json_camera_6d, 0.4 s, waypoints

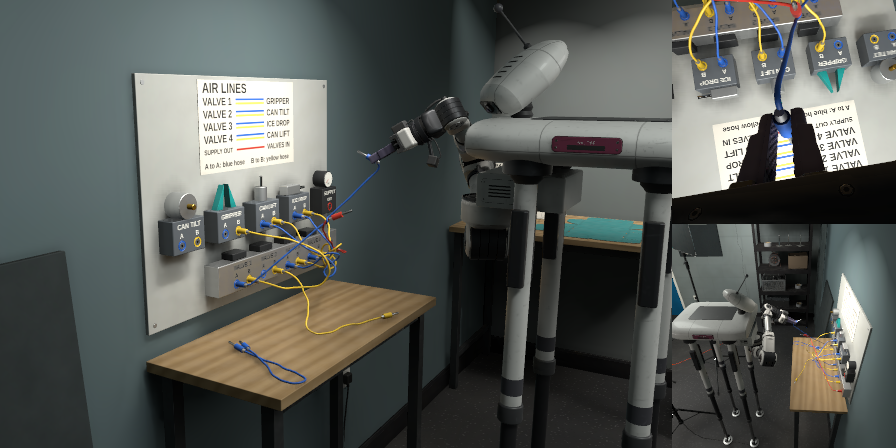R 102 -170 1708, -80 44 40, -36 19 -91, 14. Base. Camera 1491, 0 -98 -19
{"arm": {"position": [0.102, -0.170, 1.708], "rotation": [0.480, 0.877, -0.004, -0.357, 0.191, -0.915], "gripper": 0.014}, "base": [0.000, 0.000, 0.000]}

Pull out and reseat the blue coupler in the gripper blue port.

{"arm": {"position": [0.092, -0.179, 1.667], "rotation": [0.483, 0.873, 0.065, -0.222, 0.194, -0.956], "gripper": 0.000}, "base": [0.000, 0.000, 0.000]}
